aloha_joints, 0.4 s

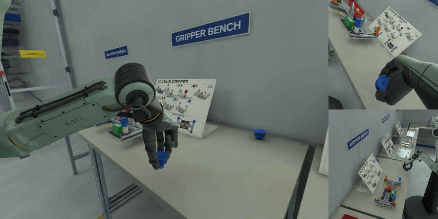R joints 68 -27 135 32 -89 -58, 273 -161 930, 0 0 -100, 100 -8 0, 36, tips 19 28 148, 31 83 150, 8 83 150, -13 50 70. Torso joints 756. Base. Camera -126 -319 1193, 92 31 -26, 30 -95 -7
[1.186, -0.477, 2.358, 0.567, -1.556, -1.019, 0.31, 0.019, 0.028, 0.148, 0.031, 0.083, 0.150, 0.008, 0.083, 0.150, -0.013, 0.050, 0.070, 0.756, 0.000, 0.000, 0.000]

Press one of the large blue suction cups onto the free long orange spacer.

[1.133, -0.439, 2.407, 0.550, -1.604, -0.930, 0.19, 0.021, 0.051, 0.142, 0.030, 0.070, 0.147, 0.008, 0.071, 0.146, -0.013, 0.051, 0.067, 0.756, 0.000, 0.000, 0.000]
